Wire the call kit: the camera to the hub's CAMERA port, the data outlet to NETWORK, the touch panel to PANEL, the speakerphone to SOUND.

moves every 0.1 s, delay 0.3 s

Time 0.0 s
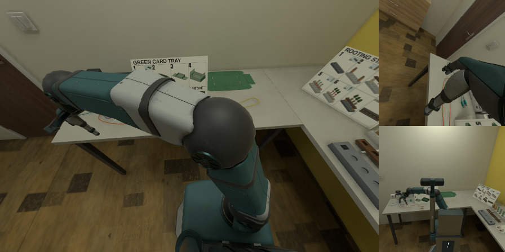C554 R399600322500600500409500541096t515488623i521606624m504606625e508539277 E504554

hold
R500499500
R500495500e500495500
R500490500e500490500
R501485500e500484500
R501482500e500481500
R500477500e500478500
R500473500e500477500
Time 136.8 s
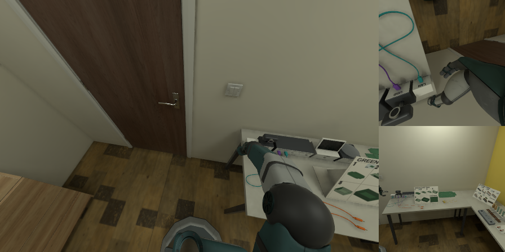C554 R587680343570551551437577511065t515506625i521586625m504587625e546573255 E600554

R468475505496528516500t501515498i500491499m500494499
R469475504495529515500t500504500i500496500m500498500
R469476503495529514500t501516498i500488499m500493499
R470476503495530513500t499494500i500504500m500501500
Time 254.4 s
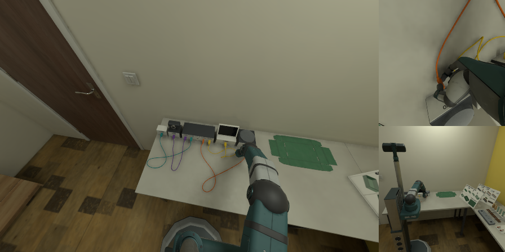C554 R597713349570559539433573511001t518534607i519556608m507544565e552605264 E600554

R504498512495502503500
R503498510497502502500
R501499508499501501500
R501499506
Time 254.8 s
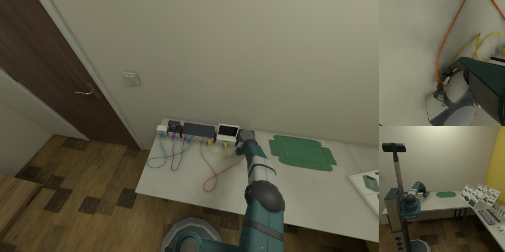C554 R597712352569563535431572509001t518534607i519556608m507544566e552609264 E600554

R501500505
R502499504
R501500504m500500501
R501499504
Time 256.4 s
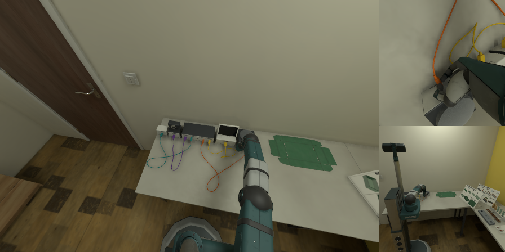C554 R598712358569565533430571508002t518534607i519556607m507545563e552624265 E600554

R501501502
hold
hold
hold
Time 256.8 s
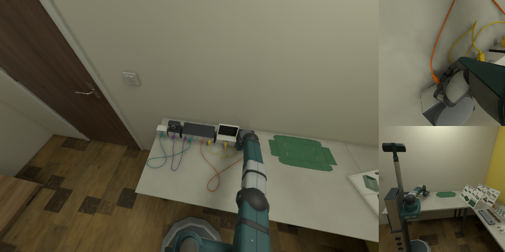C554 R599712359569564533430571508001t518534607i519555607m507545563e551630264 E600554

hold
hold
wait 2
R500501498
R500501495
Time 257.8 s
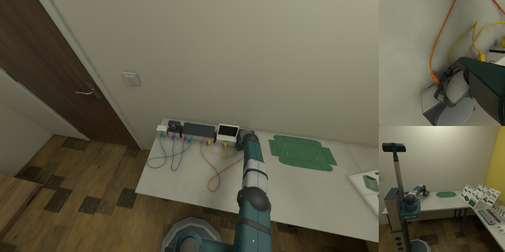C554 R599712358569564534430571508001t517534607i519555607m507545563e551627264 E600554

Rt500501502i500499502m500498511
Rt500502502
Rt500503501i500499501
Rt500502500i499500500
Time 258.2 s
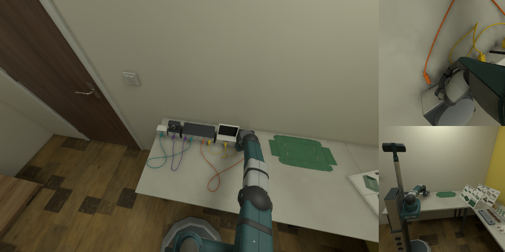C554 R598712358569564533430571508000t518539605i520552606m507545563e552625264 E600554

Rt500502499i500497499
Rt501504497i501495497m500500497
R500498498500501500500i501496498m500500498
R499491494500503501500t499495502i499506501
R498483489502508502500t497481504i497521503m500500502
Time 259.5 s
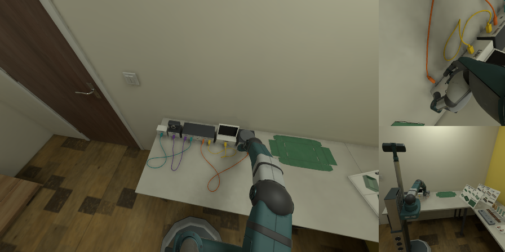C554 R600705350573566518434560544032t515514610i515580610m507543574e553602263 E600554

hold
R500500500500500500500
R501501500
R502505501
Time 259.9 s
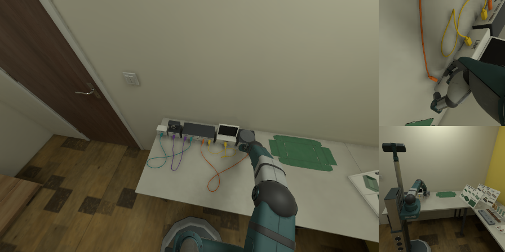C554 R601707349572568514438554558033t515514610i515580610m507543574e554601262 E600554

R504510502
R506515502
R508516502500501500500
R508513500501503501500
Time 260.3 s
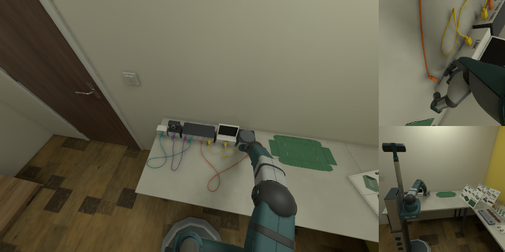C554 R602707349572568514438554558033t515514610i515580610m507543574e554602263 E600554

R509509496502505501500
R512505490504508502500
R514503484505511503500
R514502480506512503500
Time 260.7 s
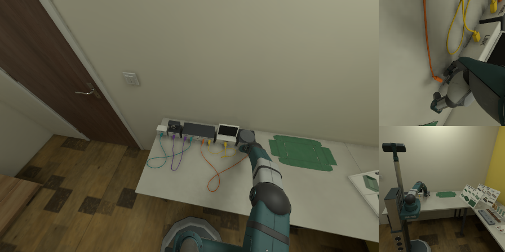C554 R604713349572568512439553559033t515514610i515580610m507543574e556609263 E600554

R512502479507512503500
R511502477507512503500
R510501477506512503500
R507502477506512504500
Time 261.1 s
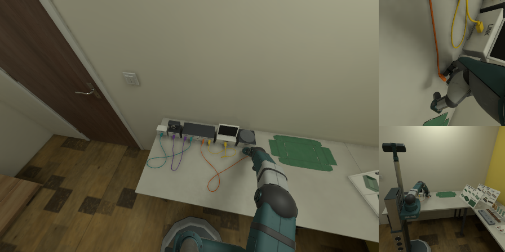C554 R610715343571570506448546572033t515514610i515580610m507543574e560605261 E600554

R505502476507512504500
R502502476507511503500
R501501476506510503500
R500499480505509503500
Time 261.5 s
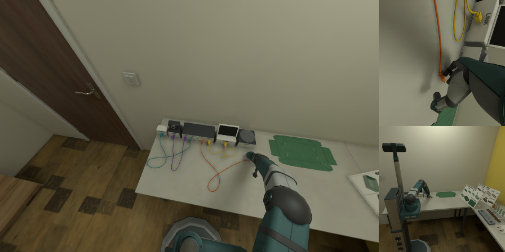C554 R613716334568573502458538583033t515514610i515580610m507543574e562601259 E600554

R500494485505508503500
R500484493506507503500
R501476498507508503500
R502473500508508503500
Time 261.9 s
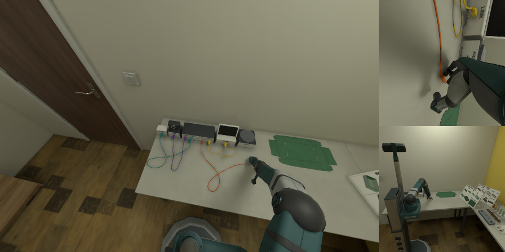C554 R614716325565576499469528591033t515514610i515580610m507543574e564595256 E600554

R502477499507508503500
R502486499504505502500
R501495499
hold
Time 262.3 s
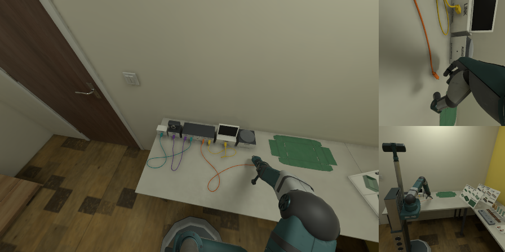C554 R614708324562579499479518596033t515514610i515580610m507543574e563588254 E600554

hold
B501500500
B509500500
B521500500
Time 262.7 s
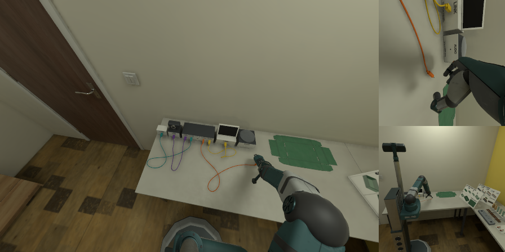C554 R614705323560580499483514598033t515514610i515580610m507543574e563585253 E600554

B535500500
B547500500
B556500500
B563500501
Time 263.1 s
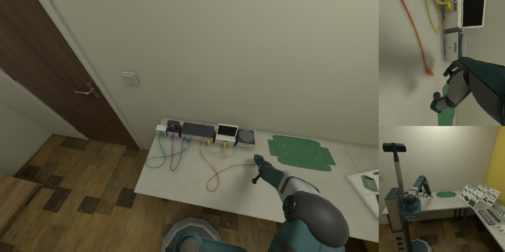C554 R615705323560580499483514597033t515514610i515580610m507543574e564585252 E600554

B566500501
B567500500
B565500500
B559500500
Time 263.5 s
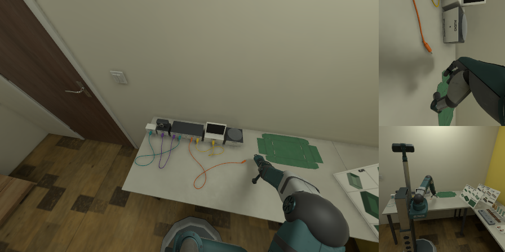C554 R614705323560580499483514598033t515514610i515580610m507543574e563585253 E600554

B550500500
B540500500
B527500500
B513500500
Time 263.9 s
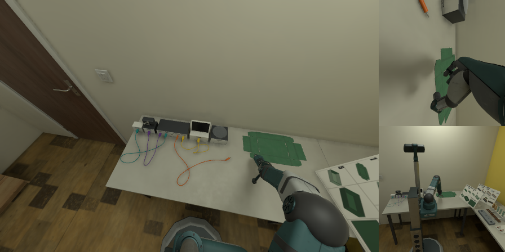C554 R614705323560580499483514597033t515514610i515580610m507543574e562585253 E600554

hold
hold
hold
hold
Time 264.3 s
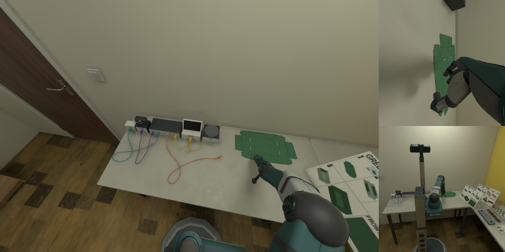C554 R614705323560580499482514597033t515514610i515580610m507543574e562585253 E600554

hold
hold
hold
hold
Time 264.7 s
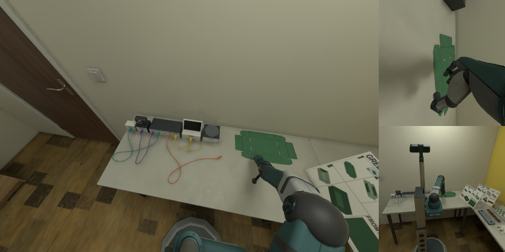C554 R614705323560580499483514597033t515514610i515580610m507543574e563585253 E600554

R491500502501499500500t502508497i502490498
R479500505501498500500t502511497i502488498
R464501509502496501500t502510497
R454502512502494501500t500503499i500494499
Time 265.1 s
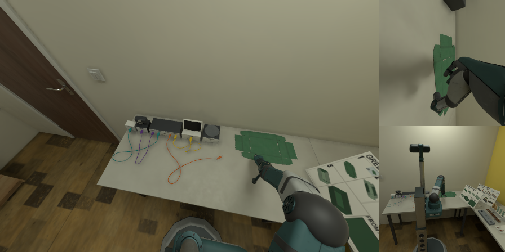C554 R614705323560580499483514597033t515514610i515580610m507543574e563585253 E600554

R449503514503494502500i500497499
R449502515503494502500
R449501516503493502500t500502500
R449501517503493502500
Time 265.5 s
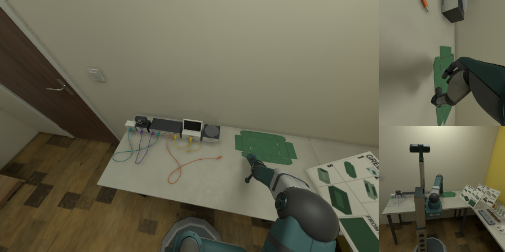C554 R601705327559581505477511597016t517524606i517568608m507543574e557583255 E600554

R448501517503493502500t501504499i501496499
R447502515503493502500t501502500i500499500
R447502514503493502500t501504499i501496499m500500499
R449502514502493502500t500501500i499502501m500500501
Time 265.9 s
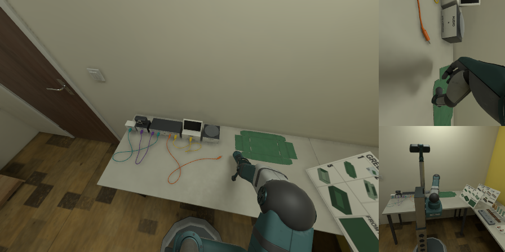C554 R581706333556582513468507595015t517525607i517567607m507543574e548582259 E600554

R458501511502494502500
R469501508502496502500
R483501504501498501500i500501500
Rt500499500
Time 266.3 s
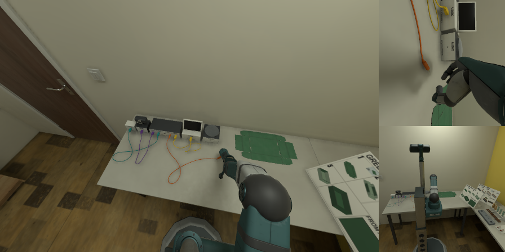C554 R560707339552582522459502591010t518529606i518564607m507543573e538583262 E600554

hold
hold
R499505500
R498511499
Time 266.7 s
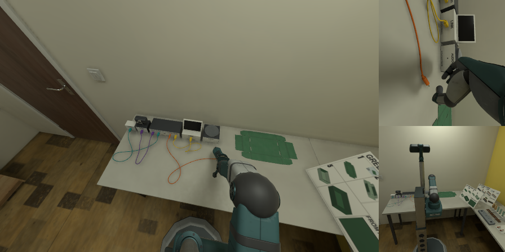C554 R552707342550583525455500590012t517528606i517567608m507543574e534584263 E600554

R498517499
R498520499
R499519499500500500500
R499515500
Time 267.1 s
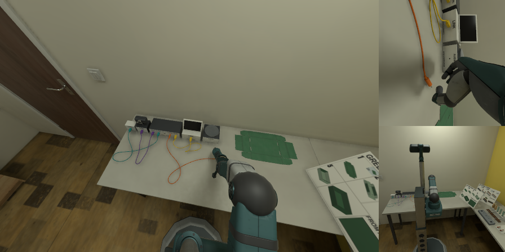C554 R551711342550583525455500589012t517527606i517567608m507543574e534587265 E600554

R500510500
R500507500
hold
hold
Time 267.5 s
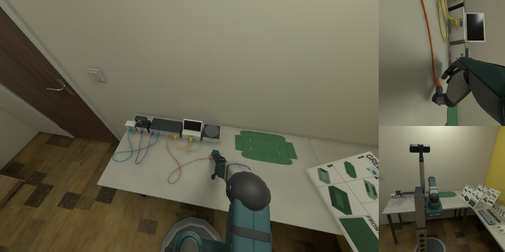C554 R551717341550583525455500589012t517527606i517567608m507543574e534591266 E600554

hold
R499501500
R500503500
R500504500
R500504500
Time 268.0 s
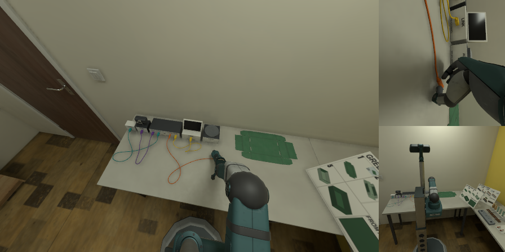C554 R551719342550583525455500589012t517527606i517567608m507543574e534593267 E600554

R499504500
R500500500
hold
hold
